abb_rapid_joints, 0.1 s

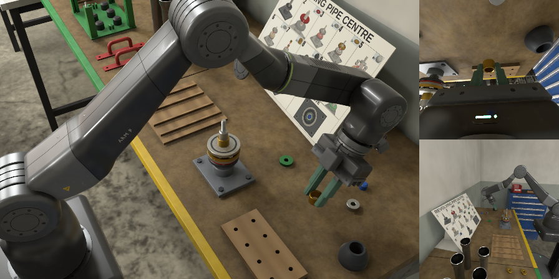R joints 10 59 56 -5 94 -10, 579 -182 77, -50 0 -87, 0 -100 0, 25. Torso joints 480. Base. Camera 114 -599 809, 34 64 -69, 87 -48 -2
MoveAbsJ [10.4,59.0,56.0,-5.0,94.4,-9.5], vmax, fine, tool0;
g_MoveTo 25.3;
Set_torso [480.0];
Set_base [0.0,0.0,0.0];

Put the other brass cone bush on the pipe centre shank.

MoveAbsJ [9.0,55.8,58.5,-4.2,95.4,-8.2], vmax, fine, tool0;
g_MoveTo 14.7;
Set_base [-0.1,0.1,0.0];
